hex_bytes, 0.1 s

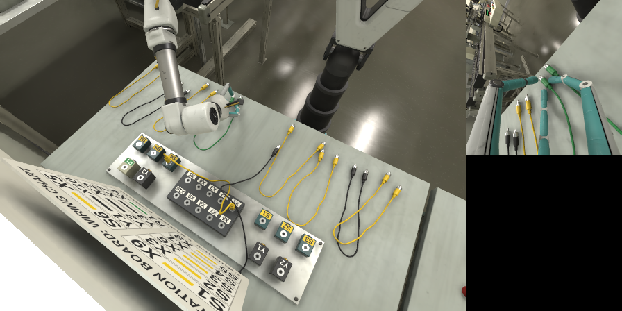R -22 669 579, 24 62 75, -19 79 -59, 25, tips 0 -22 199, 16 8 200, -15 9 199. Base. Camera 688, -2 89 46, 100 2 0

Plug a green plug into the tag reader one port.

8098207D7800800800DA1800800800800800800800800800800800800
